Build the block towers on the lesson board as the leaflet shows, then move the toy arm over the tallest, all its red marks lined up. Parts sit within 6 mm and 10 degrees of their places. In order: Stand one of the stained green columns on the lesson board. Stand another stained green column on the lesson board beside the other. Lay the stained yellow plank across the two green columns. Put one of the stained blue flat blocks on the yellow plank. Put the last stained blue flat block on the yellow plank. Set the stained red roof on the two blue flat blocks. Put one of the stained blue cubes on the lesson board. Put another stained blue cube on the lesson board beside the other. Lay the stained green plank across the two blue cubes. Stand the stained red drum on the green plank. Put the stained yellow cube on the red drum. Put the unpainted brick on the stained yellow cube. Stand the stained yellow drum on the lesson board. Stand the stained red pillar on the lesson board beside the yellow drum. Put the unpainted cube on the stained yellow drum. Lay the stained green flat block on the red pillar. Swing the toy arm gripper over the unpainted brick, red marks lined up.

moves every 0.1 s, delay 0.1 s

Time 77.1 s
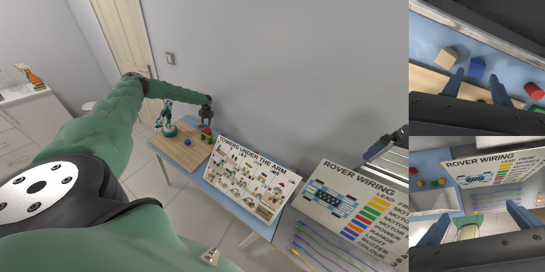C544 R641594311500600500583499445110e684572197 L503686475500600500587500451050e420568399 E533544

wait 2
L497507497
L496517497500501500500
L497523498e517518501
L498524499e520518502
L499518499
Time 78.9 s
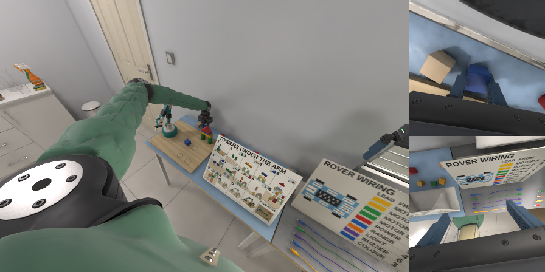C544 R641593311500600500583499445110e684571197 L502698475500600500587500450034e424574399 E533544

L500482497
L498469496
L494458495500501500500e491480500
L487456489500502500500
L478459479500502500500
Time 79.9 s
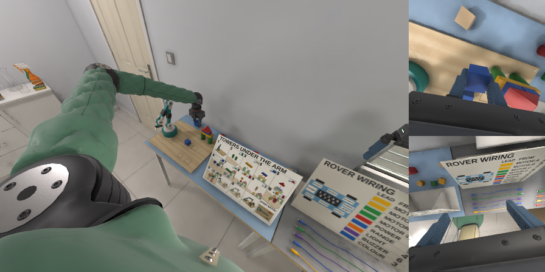C544 R641593311501600500583499445110e685572197 L485672456501600501583500445034e395557391 E533544

L488508450500504501500e481503490
L497511449499504500500e489504494
L502513450499504500500
L505517454500504500500
L507521461500503500500
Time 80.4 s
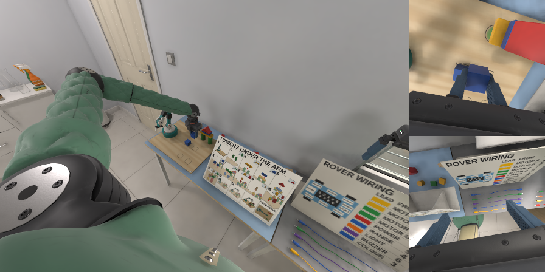C544 R641594312500600500583499445110e685572198 L481680430500600500579500438034e382558385 E533544

L505522473
L502520485
L500513494e511506506
L499505498e509502505
Le507500504
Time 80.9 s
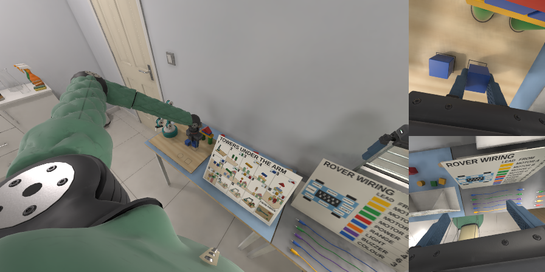C544 R641594312501600500583499445110e684572198 L482689420500600500578500437034e383562385 E533544

hold
hold
L498506497500501500500
L496513496
L496513496
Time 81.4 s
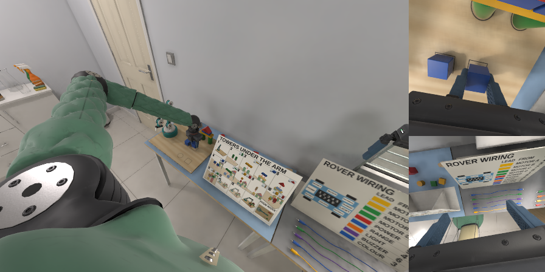C544 R641593312501600500583499445110e684572198 L482691420500600500577500436034e383562386 E533544

L498508498
L499503499
L500500499500500500518
hold
hold
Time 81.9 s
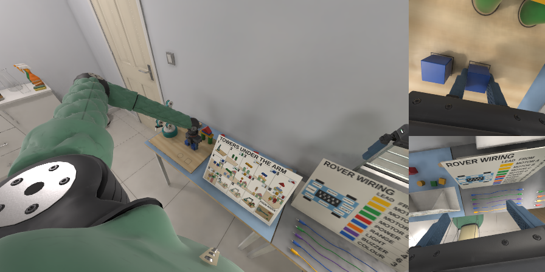C544 R641593312501600500583499445110e685572198 L481695420500600500577500436034e384564386 E533544

hold
hold
hold
L500496499
L500486498
L501474498
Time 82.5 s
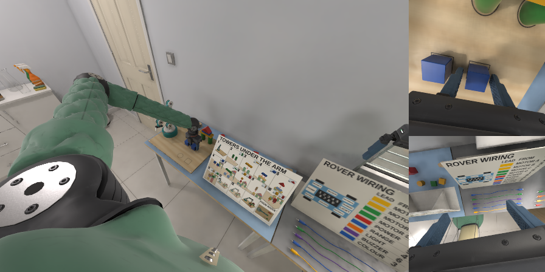C544 R641594312500600500583499445110e684572198 L481694419500600500577500436052e384564386 E533544

L506462498500502500500e499488500
L512454498500506500509e500484501
L520454498500512500500e507484505
L526461498500517500500
L530463498500519501500
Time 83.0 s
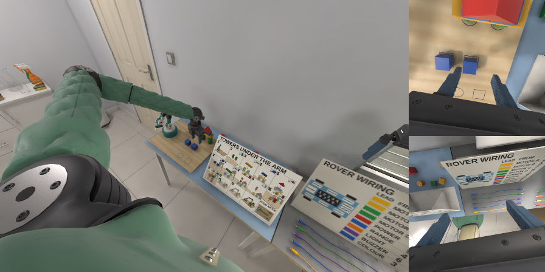C544 R641593312501600500583499445110e685572198 L488674419501600500568500427061e381557385 E533544

L531464498500519501500
L529467499500519500500
L528471499500520500500e524489512
L529478498500520500500e529491514
L530484497500519500500e531494514
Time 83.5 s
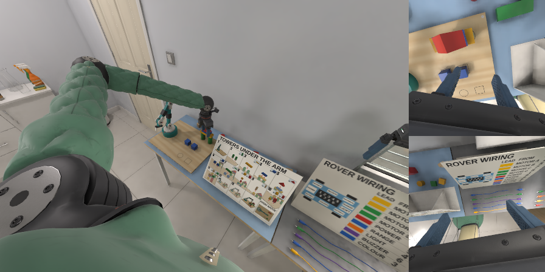C544 R641593311501600500583499445110e684571198 L503656419500600500537500407061e389550389 E533544

L529491497500519500500e533496514
L528498498500519500500e531500513
L528504498500519500500e533503513
L526512497500519500500e536506513
L525521497500520500500e536511512
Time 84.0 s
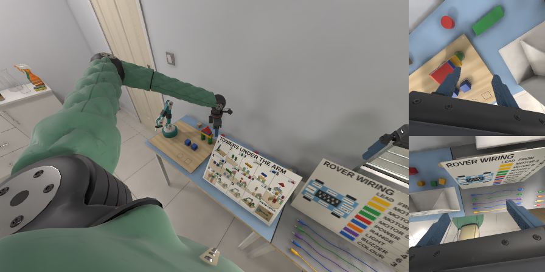C544 R641594311500600500583499445110e684571198 L519656417500600500502500400061e403549395 E533544

Re500501505 L525524498500519499500e537513511
L525529498500519499500e538517511
L524530499501519499500e537517509
L523535498501519500500e538522508
L523534498501519500500e540521507
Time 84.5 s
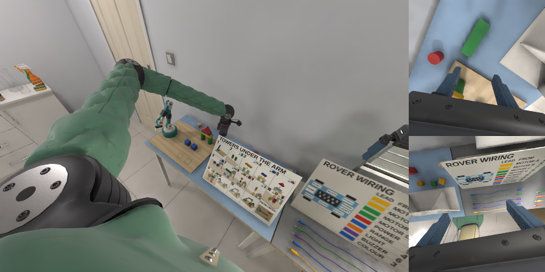C544 R641594311500600500583499445110e684571197 L532672417500600500466500406061e420555400 E533544

L524534497500518500500
L523531497500516499500
L519524496500513499500
L511513498501509500500
L505505499
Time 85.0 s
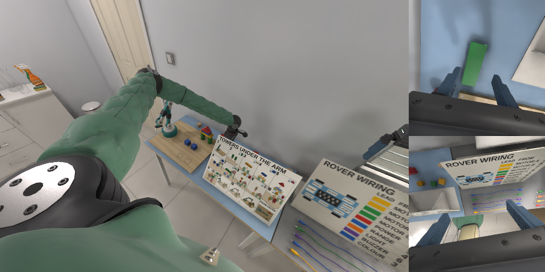C544 R641594311500600500583500445110e684571197 L544688415500600500440499420061e436565402 E533544

hold
L499498500500500499500
hold
hold
L499499499
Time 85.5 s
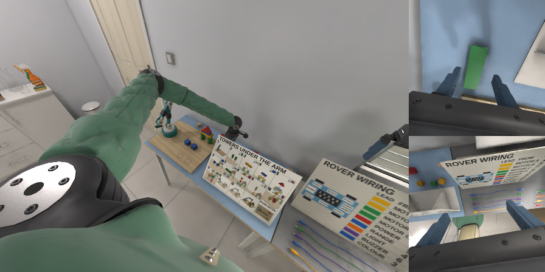C544 R641593311500600500583500445110e684571197 L545689415500600500438500421061e438566402 E533544

hold
L498499499
hold
L498499500
hold
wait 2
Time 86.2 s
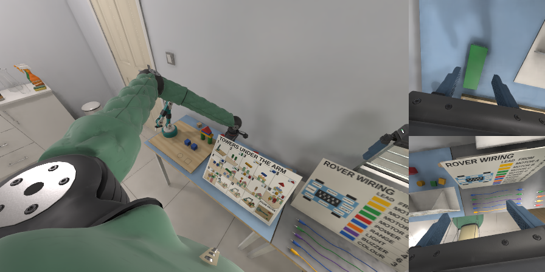C544 R641593311500600500583500445110e684571197 L544689415500600500438500421061e437566402 E533544

L500506502
L501514504e515512500
L500518503e517513500
L499516501
L498513499
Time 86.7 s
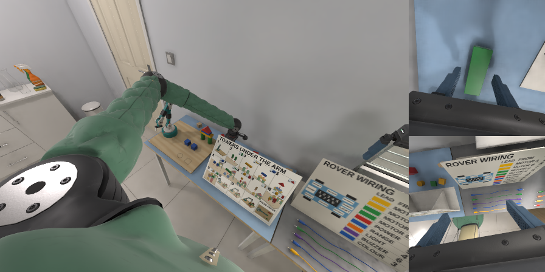C544 R641594311500600500583500445110e684571197 L545696417500600500438500421061e440568402 E533544

L499508500500500500500
L499503500
hold
L499499499500500500463
hold
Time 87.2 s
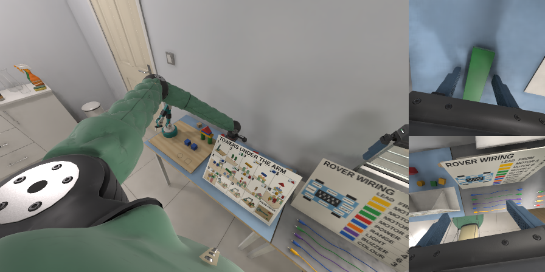C544 R641594311500600500583500445110e684571197 L545699417500600500438500421061e441571402 E533544

hold
hold
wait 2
L499497500
L499487500
L500475501
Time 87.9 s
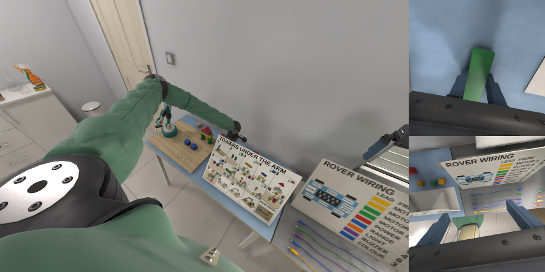C544 R641594311500600500583500445110e684571197 L545699417500600500438500421034e441571402 E533544

L499461501e495484501
L494452499e490478501
L485448497e482474500
L475453496e474477498
L463461497
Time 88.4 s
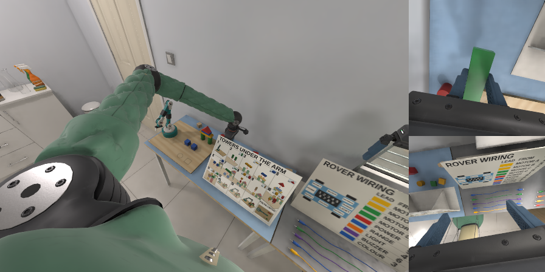C544 R641594311500600500583500445110e684571197 L542679416500600500438500422034e433559402 E533544

L453471497
L446481498
L444489499e454496487
L443495501500501500500e458496486
L443498503
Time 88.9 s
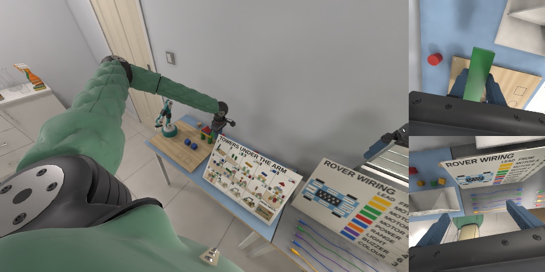C544 R641593311500600500583500445110e684571198 L518665416500600500438500421034e407551396 E533544

L445504507
L449509510
L450512513
L451515515500501501500
L457520514e482515489
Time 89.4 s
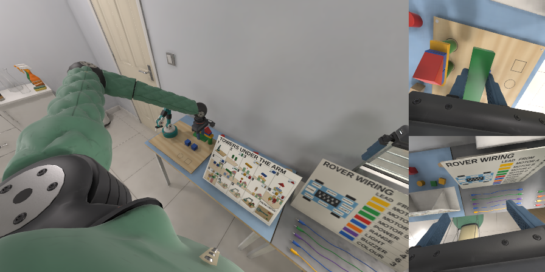C544 R641594312500600500583499445110e684572198 L490670421500600500437500422034e383555386 E533544

L467523512e489515493
L480521507
L491516502
L497509498
hold
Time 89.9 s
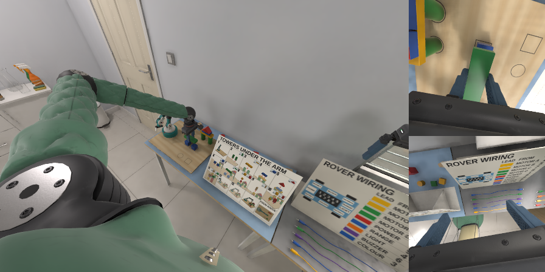C544 R641594312501600500583499445110e685571198 L475681426500600500437499423034e376560381 E533544

hold
hold
hold
L501498499
L502498499
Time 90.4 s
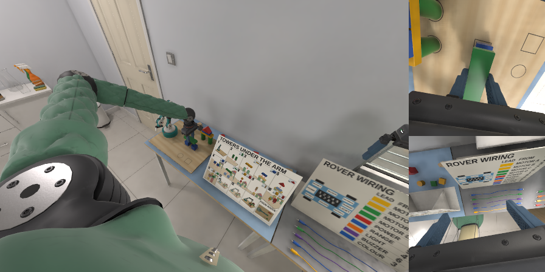C544 R641594312501600500583499445110e685571198 L474681426500600500437500423034e376560381 E533544

hold
hold
hold
L500506496
L501514495500500499500
L501514496
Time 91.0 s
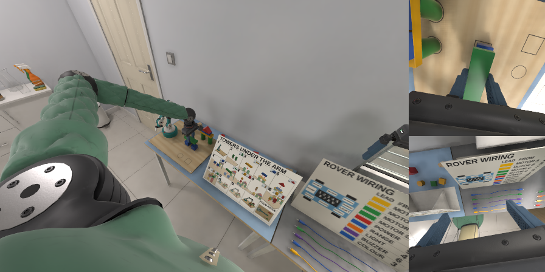C544 R641594312501600500583499445110e685571198 L475683426500600500437500423034e376561381 E533544

L500509498
L500503498
L500500498500500500518
L500498498
hold
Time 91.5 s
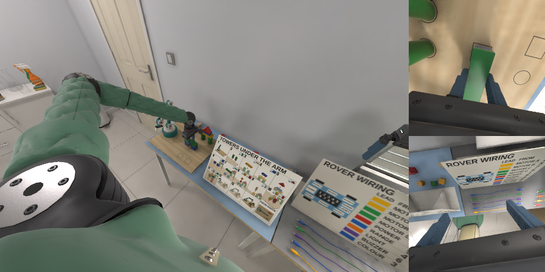C544 R641594312501600500583499445110e685571198 L475688425501600500437500423034e377562382 E533544

hold
L500496499
L500487499
L499475499e499491500
L500461500
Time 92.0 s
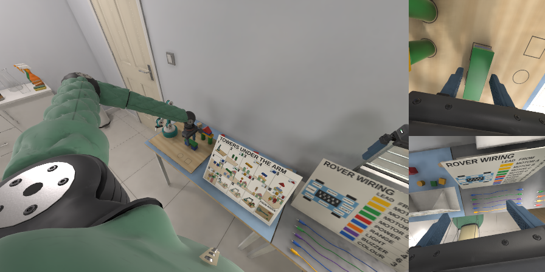C544 R641594312500600500583499445110e685571198 L475686425500600499437500423052e377562381 E533544

L502452501501501501509
L510449503501502501500
L520451505501504502500e511487508
L533460512503506503500e530485519
L542474516504508504500
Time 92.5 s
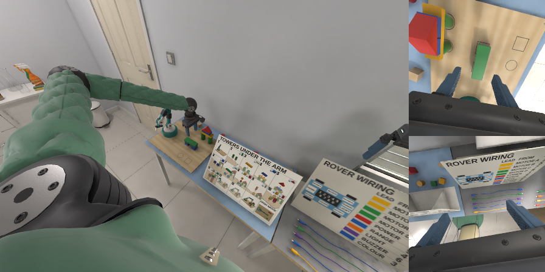C544 R641593312501600500583499445110e685571198 L479662427499600501434501425061e374555380 E533544

L549486518505509504500
L550495517505509504500
L550503516505510504500
L551508517505510504500e565500526
L549514519505510503500
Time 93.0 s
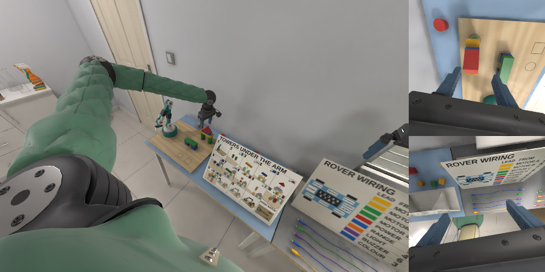C544 R641593312500600500583499445110e684571198 L504656436493599510423501437061e397551392 E533544

L546519520506510503500
L542526517505509504500
L540531514505508503500e560517512
L530538509504506502500
L520541506503504501500
